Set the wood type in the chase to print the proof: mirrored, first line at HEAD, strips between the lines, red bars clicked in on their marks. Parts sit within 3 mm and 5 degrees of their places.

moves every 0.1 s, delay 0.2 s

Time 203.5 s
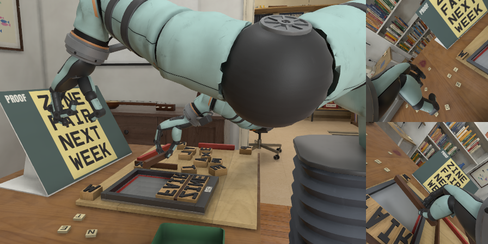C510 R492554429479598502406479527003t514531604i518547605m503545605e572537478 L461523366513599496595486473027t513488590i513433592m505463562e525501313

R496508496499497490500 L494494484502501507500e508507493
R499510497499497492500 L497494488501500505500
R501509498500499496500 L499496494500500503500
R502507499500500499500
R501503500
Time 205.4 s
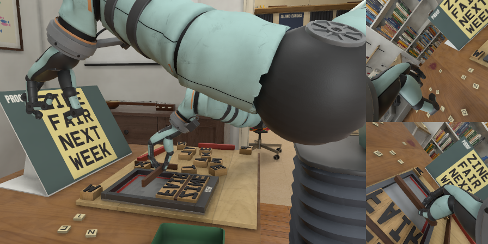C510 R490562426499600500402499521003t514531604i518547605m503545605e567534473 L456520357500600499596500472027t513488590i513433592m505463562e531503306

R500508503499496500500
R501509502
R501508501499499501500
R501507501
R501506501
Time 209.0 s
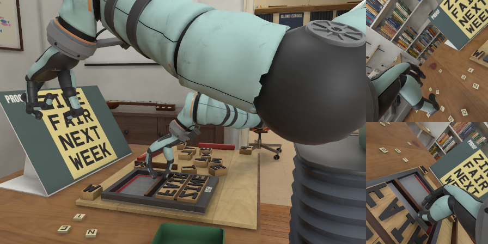C510 R490567427498600498401498516014t512526605i518552605m503553605e568534476 L456520357500600499596500472027t513488590i513433592m505463562e531503306

hold
R502490501t500495500i500506501m500506501
R502481503500498500500t500489500i500512501m500511501
R506481512501492500500t500484500i500516500m500516500e496492520
R511485521500486500500t500486500i500513500m500513500
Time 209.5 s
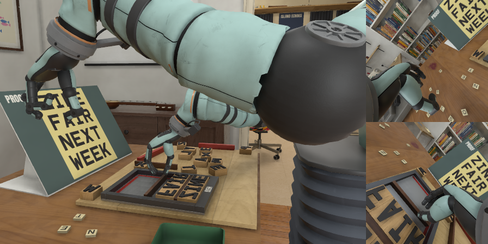C510 R490563427498600498401498515019t512524605i518555605m503555605e567534476 L456520357500600499596500472027t513488590i513433592m505463562e531503306

R514491529500483500500
R516495533500482499500
R516497534500482499500
R517499534500482500500
R517499533500482500500
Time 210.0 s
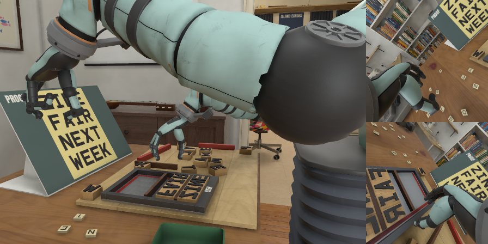C510 R496558440498600499401498487049t512508605i518570606m503570606e571531493 L456520357500600499596500472027t513488590i513433592m505463562e531503306

R517500533500482499500
R516499533500482499500
R517498533500482500500
R518499533499482500500
R518500534499482499500
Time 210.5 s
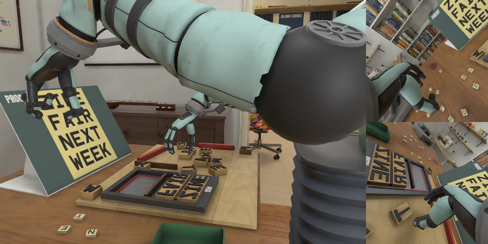C510 R505558458499600499411498454050t512508605i518570606m503570606e582527512 L456520357500600499596500472027t513488590i513433592m505463562e531503306

R517500534500482499500
R516500533500482500500
R515499532500482500500
R516499533500482500500
R516500533500482500500
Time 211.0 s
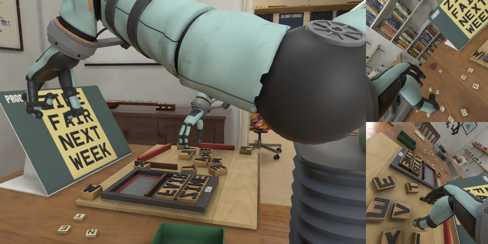C510 R514558476499600498432498426050t512508605i518570606m503570606e594521525 L456520357499600499596500472027t513488590i513433592m505463562e531503306

R516500532500482500500
R516499532500482499500
R515499531500483499500
R514501528500484500500
R513504524501487500500
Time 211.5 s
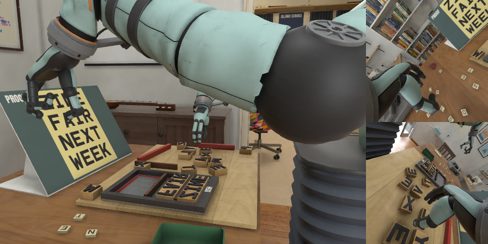C510 R523558494499600498462498408050t512508605i518570606m503570606e600515531 L456520357499600499596500472027t513488590i513433592m505463562e531503306

R509508516501492499500
R505511509
R503511503
R502508500
R501503500
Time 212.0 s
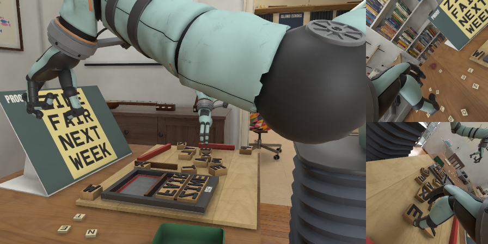C510 R528563504500600498477498403050t512508605i518570606m503570606e601514532 L456520357499600499596500472027t513488590i513433592m505463562e531503306

R501500500
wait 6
R500499499
hold
hold
R501498500
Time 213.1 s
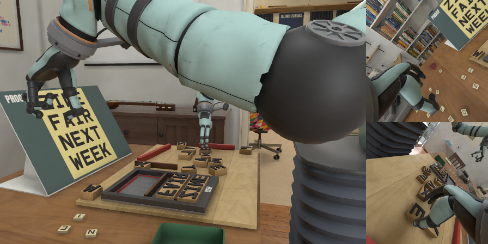C510 R528565504500600498477498403050t512508605i518570606m503570606e601516531 L456520357499600499596500472027t513488590i513433592m505463562e531503306

R501499500
R502504501
R502509502
R502510502
R501509501
R501507500
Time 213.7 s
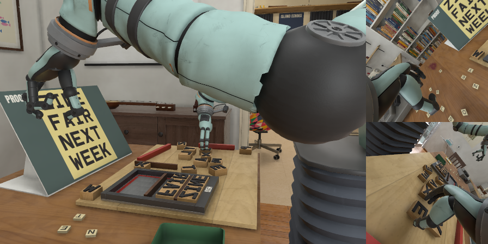C510 R528568504500600498477498403050t512508605i518570606m503570606e602517530 L456520357499600499596500472027t513488590i513433592m505463562e531503306

R501505499
hold
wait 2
Rt500506500i500495500m500494500
Rt500511500i500490500m500489500
Rt500504500i500498500m500498500
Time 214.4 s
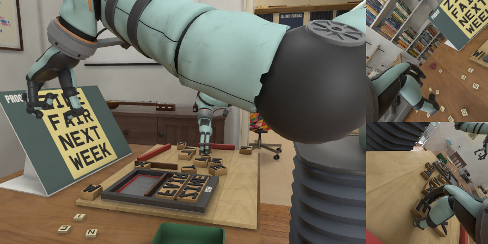C510 R528571504500600498477498403050t512508605i518570606m503570606e601519529 L456520357499600499596500472027t513488590i513433592m505463562e531503306

Ri500499500m500498500
Rt500503500i500496500m500497500
Rt501504499i500495499m500496499
Rt501509499i499493499m500496499
Rt500502499i500498499m500498499
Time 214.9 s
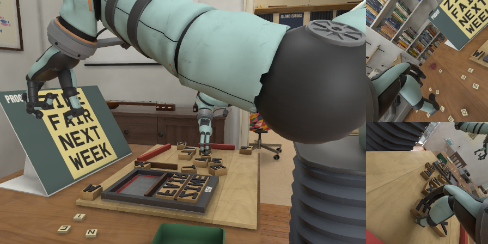C510 R528571504500600498477498403038t512514605i518564606m503564606e601519529 L456520357499600499596500472027t513488590i513433592m505463562e531503306

Rt500507499i500495499m500497499
Rt500512498i500492499m500495499
Rt501515497i500491498
hold
Ri499491498m500495499
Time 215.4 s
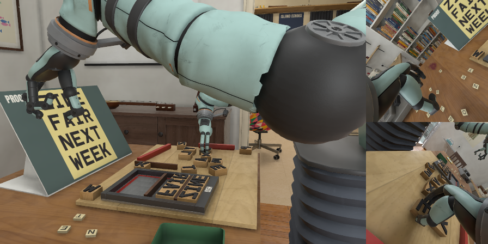C510 R528571504500600498477498403032t512516604i518561605m503561605e601519529 L456520357499600499596500472027t513488590i513433592m505463562e531503306

hold
hold
R502489500
R501479500
R499472497
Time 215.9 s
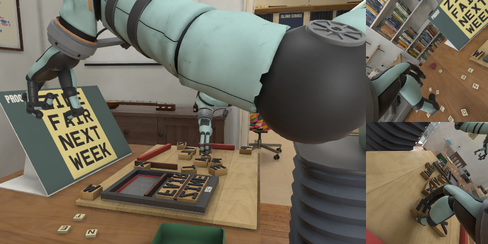C510 R528571504500600498477498403031t512517604i517561605m503561605e601519529 L456520357499600499596500472027t513488590i513433592m505463562e531503306

R495470491
R489480479500501500500
R483492466
R479497460
R478499460
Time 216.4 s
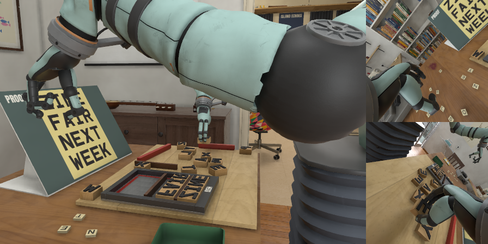C510 R525559500500600499476499403031t512517604i517561605m503561605e599513531 L456520357499600499596500472027t513488590i513433592m505463562e531503306

R478499460499501501500
R478498460
R479498460500501501500
R479498460
R479498460500501500500
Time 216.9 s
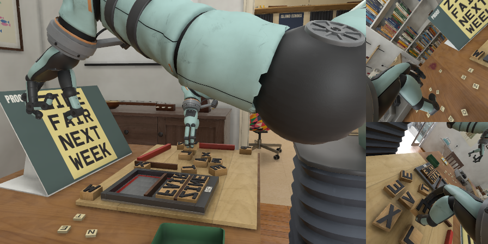C510 R512559477500600498476498403031t512517604i517561605m503561605e584517522 L456520357500600499596500472027t513488590i513433592m505463562e531503306

R478498460
R479498460500501501500
R480498460
R479497461
R479497462500501501500
